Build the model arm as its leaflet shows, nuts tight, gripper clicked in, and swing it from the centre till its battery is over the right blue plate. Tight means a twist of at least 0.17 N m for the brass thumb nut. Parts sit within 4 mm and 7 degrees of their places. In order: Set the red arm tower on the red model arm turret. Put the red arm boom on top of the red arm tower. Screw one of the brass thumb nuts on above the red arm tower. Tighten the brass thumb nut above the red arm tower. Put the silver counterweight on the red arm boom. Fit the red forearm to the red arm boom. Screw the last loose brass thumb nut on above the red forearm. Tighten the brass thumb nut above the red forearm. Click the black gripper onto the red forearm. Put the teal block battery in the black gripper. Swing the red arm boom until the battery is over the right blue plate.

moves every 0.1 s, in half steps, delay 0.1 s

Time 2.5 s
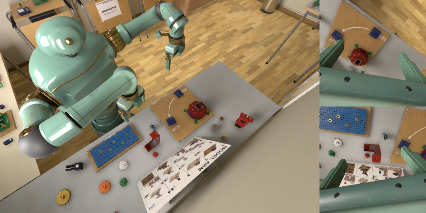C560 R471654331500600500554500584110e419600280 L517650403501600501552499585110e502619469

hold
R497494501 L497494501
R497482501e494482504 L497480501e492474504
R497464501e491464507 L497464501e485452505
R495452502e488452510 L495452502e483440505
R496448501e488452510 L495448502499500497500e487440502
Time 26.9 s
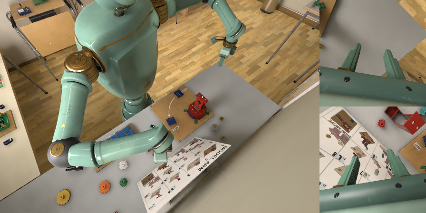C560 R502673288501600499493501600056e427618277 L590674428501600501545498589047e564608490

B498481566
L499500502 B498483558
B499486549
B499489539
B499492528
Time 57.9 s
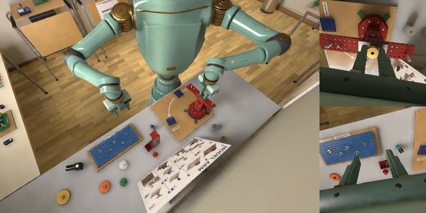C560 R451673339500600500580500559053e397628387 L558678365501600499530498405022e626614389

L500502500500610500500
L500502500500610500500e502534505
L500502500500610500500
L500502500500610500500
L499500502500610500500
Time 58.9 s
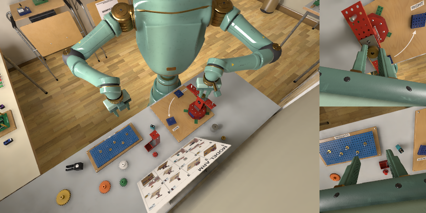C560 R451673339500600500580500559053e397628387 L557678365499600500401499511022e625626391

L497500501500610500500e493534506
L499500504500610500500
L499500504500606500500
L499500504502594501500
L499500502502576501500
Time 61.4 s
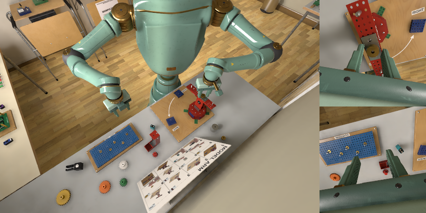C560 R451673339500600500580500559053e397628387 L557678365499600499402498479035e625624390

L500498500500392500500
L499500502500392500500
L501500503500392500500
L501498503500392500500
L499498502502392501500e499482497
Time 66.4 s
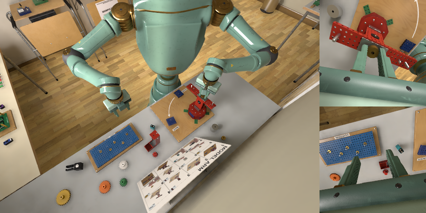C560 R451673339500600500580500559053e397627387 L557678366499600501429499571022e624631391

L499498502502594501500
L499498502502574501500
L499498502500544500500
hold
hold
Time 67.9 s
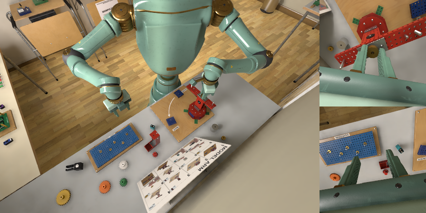C560 R451673339500600500580500559053e397628387 L557678366500600501498499600022e623636392

hold
hold
hold
L502498501500492500500
L502500501500478500500
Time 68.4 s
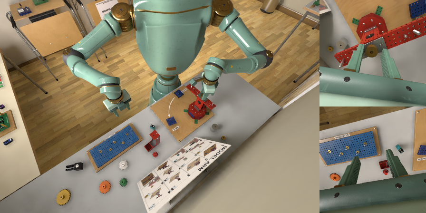C560 R451673339500600500580500559053e397628387 L557678367500600502497498600035e623636392

L500500500500450500500
L500500500500418500500
L500500500500398500500e505480498
L500498500500392500500
L501498503500392500500
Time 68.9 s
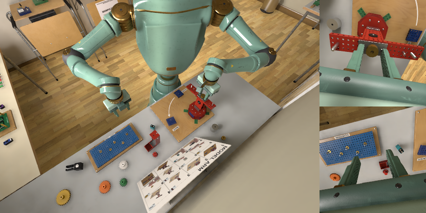C560 R451673339500600500580500559053e397628387 L557678366499600502436498576035e624632392

L501500503500392500500
L500500500500392500500
L500498500500390500500
L499498502500392500500
L499500502500392500500e501482496
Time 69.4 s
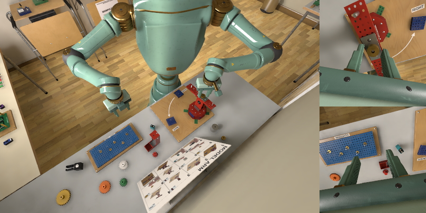C560 R451673339500600500580500559053e397628387 L557678365498600500401498484035e625625391

L499500502500392500500
L499498502500392500500
L500498500500392500500
L500498500500392500500
L500498500500392500500
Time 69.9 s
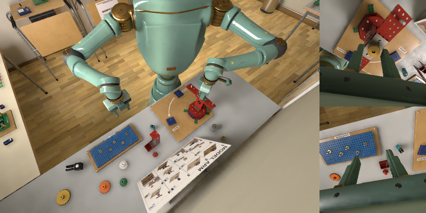C560 R451673339500600500580500559053e397628387 L557678365499600498463498407035e626618390

L500498500500392500500
L499500502502392501500
L499500502502390501500
L501498503500390500500e498482499
L499498502500392500500
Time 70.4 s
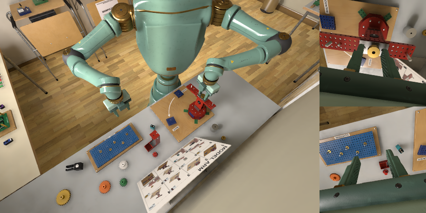C560 R451673339500600500580500559053e397628387 L558678365501600499561498421035e625612389

L499498502500392500500
L500500500500392500500
L500500500500392500500
L500498500500392500500
L500498500500392500500
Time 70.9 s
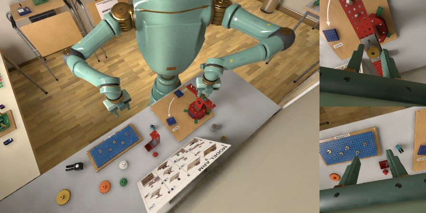C560 R451673339500600500580500559053e398627387 L558678366502600500599498512035e624606388

L499498502499392502500
L499498502499416502500
L502498501500462500500
L502500501
L499500502500500500500
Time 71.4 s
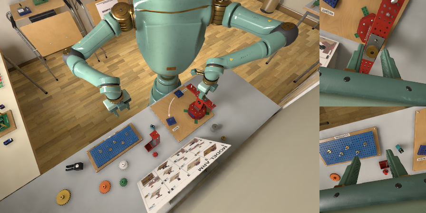C560 R451673339500600500580500559053e398627387 L558678367501600501569499572035e623600388

L499500502500500500465
hold
hold
hold
L500498500500516500500
L500498500500546500500
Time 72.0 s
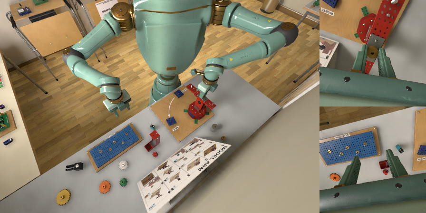C560 R451673339500600500580500559053e397627387 L557678367501600501570498571022e623601388

L500498500500574500500
L500498500500596500500
L499498502500606500500e509530503
L499498502499608502500
L499500502499610502500
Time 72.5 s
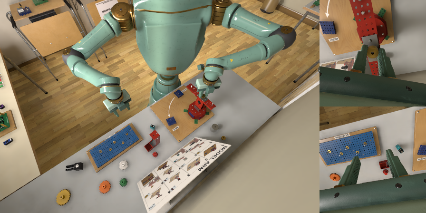C560 R451673339500600500580500559053e397627387 L558678366502600500600498508022e624605388

L498500499500610500500
L497500501500610500500
L499500502502610501500
L499500502502610501500
L499500502500610500500
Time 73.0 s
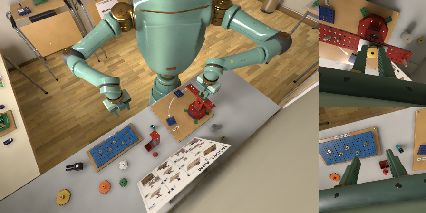C560 R451673339500600500580500559053e397627387 L558678365501600499557498418022e625612389

L499500502499610502500
L499500502502608501500
L499500502502610501500
L499500502500610500500
L501500503500610500500e501532504
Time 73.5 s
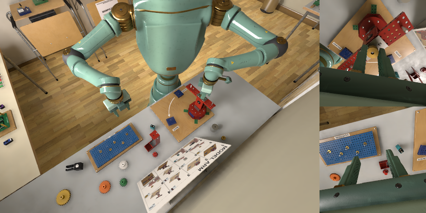C560 R451673339500600500580500559053e397627387 L557678365500600499458499409022e626618390

L500500500500610500500
L500500500500610500500
L499500502499610502500
L499500502499610502500
L499500502500610500500
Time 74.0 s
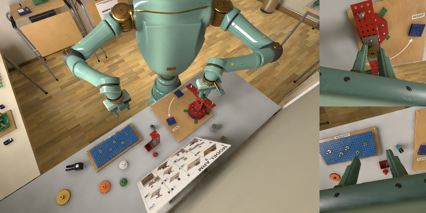C560 R451673339500600500580500559053e397628387 L557678365499600500400499500022e625626391

L499500502500610500500
L499500502502610501500
L499500502502610501500e495534509
L499500502501610503500
L499498502501600503500
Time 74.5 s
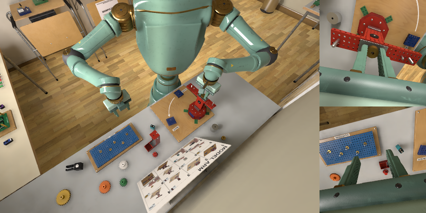C560 R451673339500600500580500559053e397627387 L557678366500600501441499581022e624632392

L499498502500586500500
L499498502500560500500
L499498502502528501500
hold
hold
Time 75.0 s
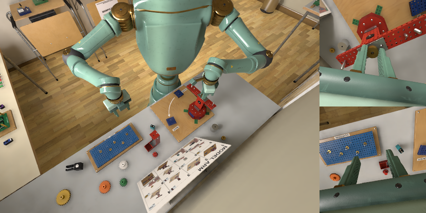C560 R451673339500600500580500559053e397627387 L557678367500600501504499600022e623637393

L499498502500500500515
L499498502500500500513
hold
hold
L500500500500496500500
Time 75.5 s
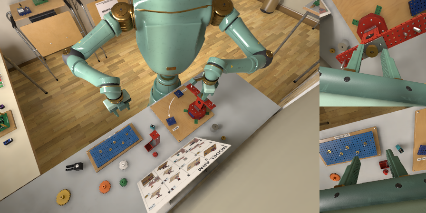C560 R451673339500600500580500559053e397627387 L557678367500600501504499600035e623637393

L500500500500484500500
L499500502500466500500
L499500502500434500500
L500500500500406500500
L500500500500394500500e506480496
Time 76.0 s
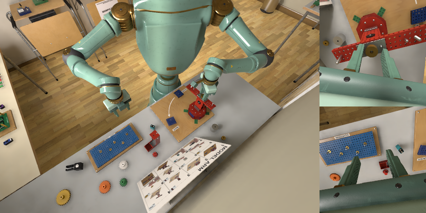C560 R451673339500600500580500559053e397627387 L557678367500600501475499597035e623634392

L502500501500392500500
L502498501500392500500
L499498502500392500500
L499500502500390500500
L500500500500390500500
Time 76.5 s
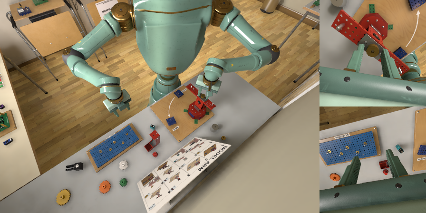C560 R451673339500600500580500559053e397627387 L557678366499600500405499530035e625627391

L500498500500392500500
L500498500500392500500e503482497
L500498500500392500500
L499498502500392500500
L499498502500392500500
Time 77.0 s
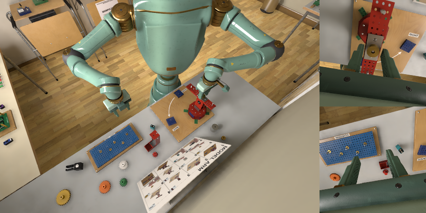C560 R451673339500600500580500559053e397628387 L557678365499600499425499433035e625621390

L502498501500392500500
L500498500500392500500
L500500500500392500500
L500500500500390500500
L499498502500392500500
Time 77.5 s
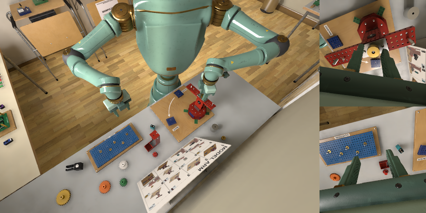C560 R451673339500600500580500559053e397628387 L558678365501600498529498404035e625613389

L501498503500392500500
L501500503500392500500e500484500
L499500502501392503500
L500498500499392502500
L500498500500390500500
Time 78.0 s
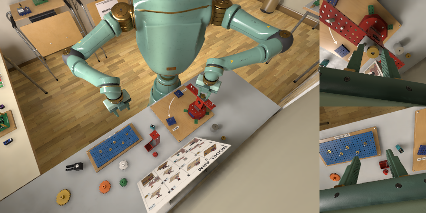C560 R451673339500600500580500559053e397628387 L558678366501600500597499475035e625607389

L499498502500392500500
L499498502500392500500
L499498502500400500500
L500498500500436500500
hold
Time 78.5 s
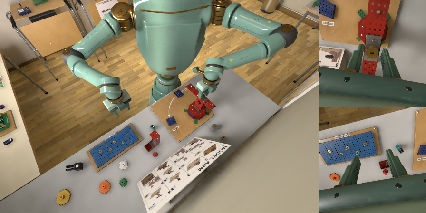C560 R451673339500600500580500559053e397627387 L558678367501600501576498565035e623601388

hold
L501500503500500500465
hold
hold
hold
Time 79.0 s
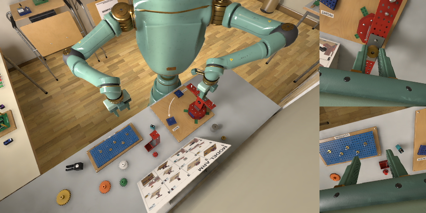C560 R451673339500600500580500559053e397627387 L558678367501600501573499569022e623601388

L500500500500506500500
L500500500500532500500
L500500500500562500500
L500500500500586500500
L499500502500602500500
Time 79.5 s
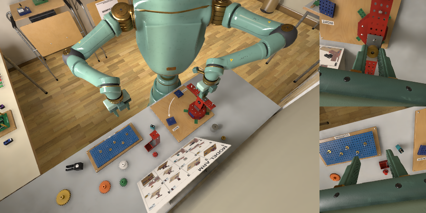C560 R451673339500600500580500559053e397627387 L558678367501600501587498549022e623602388

L499500502500608500500
L500500500502610501500e506532502
L500500500502610501500
L499500502499610502500
L499500502499610502500
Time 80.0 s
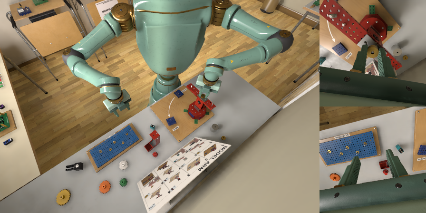C560 R451673339500600500580500559053e397628387 L558678366502600500588498453022e625609388

L499500502500610500500
L499500502502610501500
L499500504502608501500
L499500504500608500500
L499500504500610500500
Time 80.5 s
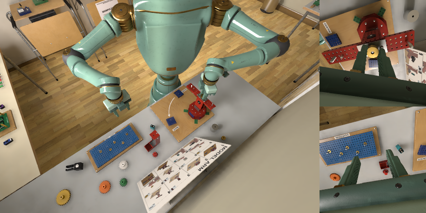C560 R451673339500600500580500559053e397628387 L558678365500600498494498400022e626616389

L499500502502610501500
L500500500502610501500
L500500500500610500500
L499500502500610500500e500532506
L499498502499610502500
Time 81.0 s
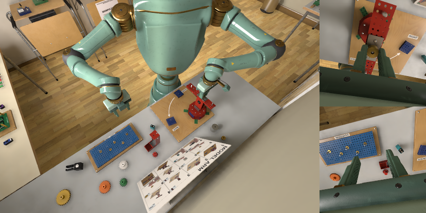C560 R451673339500600500580500559053e397628387 L557678365499600499416499446022e626621390

L499498502499610502500
L500500500500610500500
L498500499500608500500
L497500501499608502500
L499500502499610502500
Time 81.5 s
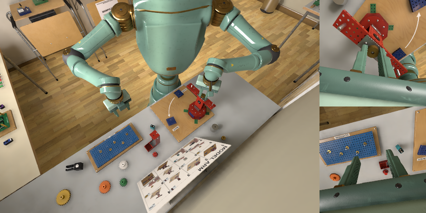C560 R451673339500600500580500559053e397628387 L557678366499600501411499545022e625628391

L499500502501610503500e495532507
L499500502502608501500
L499500502500594500500
L499498502500574500500
L499498502500542500500
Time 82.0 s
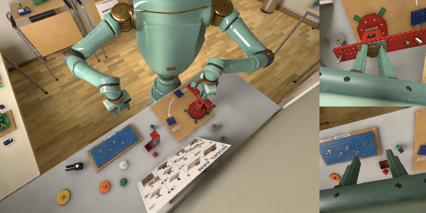C560 R451673339500600500580500559053e397628387 L557678366500600501489499599022e623636393

L499498502502516501500
hold
hold
L501498503500498500515
L501498503500498500513
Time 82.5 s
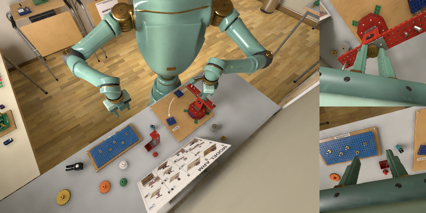C560 R451673339500600500580500559053e397628387 L557678366500600501509499600022e623637393

hold
L500500500
L500500500500498500500
L499500502500486500500
L499500502500466500500
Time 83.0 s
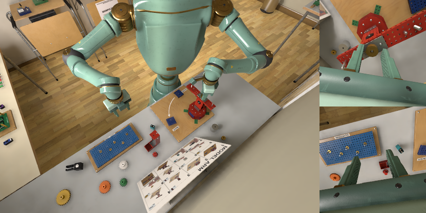C560 R451673339500600500580500559053e397628387 L557678367500600501508499600035e623637393

L500500500500434500500e503490499
L502500501500406500500
L499500502500394500500
L499500502500390500500
L500498500500390500500
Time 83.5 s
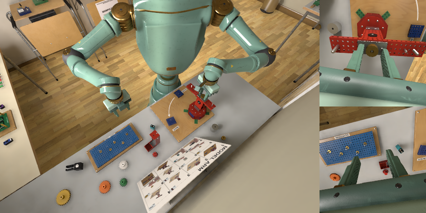C560 R451673339500600500580500559053e397628387 L557678366499600501435499576035e624631392

L500498500500390500500
L500498500500390500500
L499498502500392500500e503482497
L499498502500392500500
L500500500500390500500
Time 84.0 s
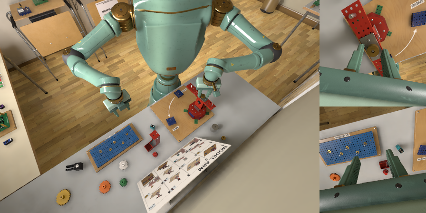C560 R451673339500600500580500559053e397628387 L557678365499600500400499493035e625625391

L500498500500390500500
L499498502500390500500
L499498502500392500500
L500500500500392500500
L500500500500390500500
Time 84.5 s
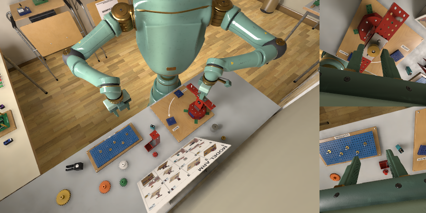C560 R451673339500600500580500559053e397628387 L557678365499600499455499411035e626618390

L499498502500390500500
L499498502500390500500
L499498502500390500500e497484497
L500498500500392500500
L500500500500392500500
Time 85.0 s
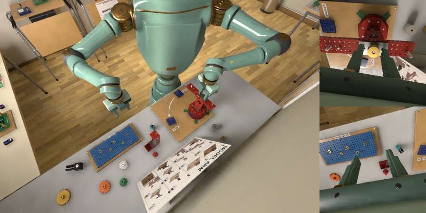C560 R451673339500600500580500559053e397628387 L558678365501600498555498416035e625612389

L500500500500390500500
L499498502499398502500
L501498503499436502500
hold
hold
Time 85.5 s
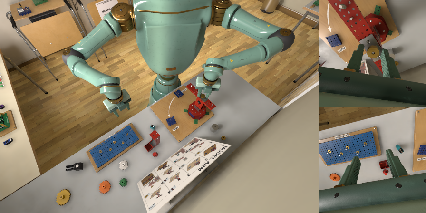C560 R451673339500600500580500559053e397628387 L558678366501600500600499490035e624607388

L500498500500500500465
hold
hold
hold
L500500500500506500500
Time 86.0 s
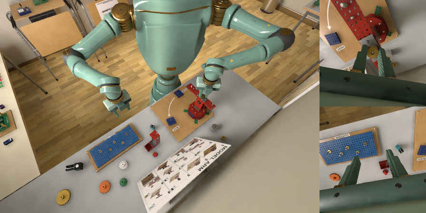C560 R451673339500600500580500559053e397628387 L558678366501600500600499492022e625607388

L499500502500528500500
L499500502500556500500
L500500500500580500500
L500500500500594500500
L499500502500598500500
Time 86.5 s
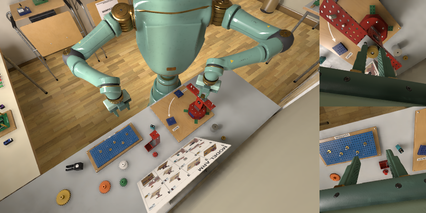C560 R451673339500600500580500559053e397628387 L558678366501600499585498447022e625610389

L499500502500600500500
L497500501500600500500
L497500501502600501500
L499500502502602501500
L499500502499600502500e504532508
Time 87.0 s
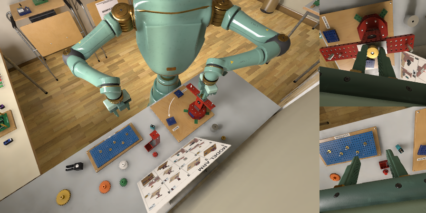C560 R451673339500600500580500559053e397628387 L558678365501600498506498400022e625615389

L499500502499600502500
L499500502500600500500
L499500502500600500500
L499500502500602500500
L499500502500600500500
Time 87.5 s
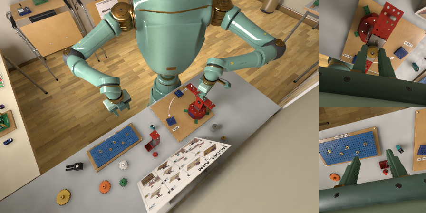C560 R451673339500600500580500559053e397627387 L557678365499600499422499437022e625622390

L499500502500600500500
L499500502502602501500
L497500501501598503500
L499500502499586502500e498528506
L499500502499570502500
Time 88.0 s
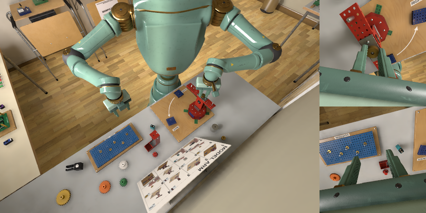C560 R451673339500600500580500559053e397627387 L557678366499600500401499517022e625626391

L499500502500542500500
L501500503500516500500
hold
hold
L499500502500502500520
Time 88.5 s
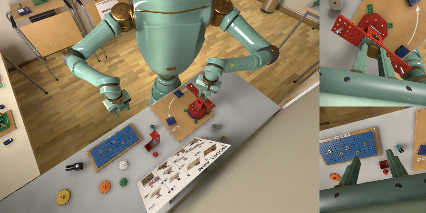C560 R451673339500600500580500559053e397628387 L557678366498600500412499547023e625629391

hold
hold
hold
hold
hold
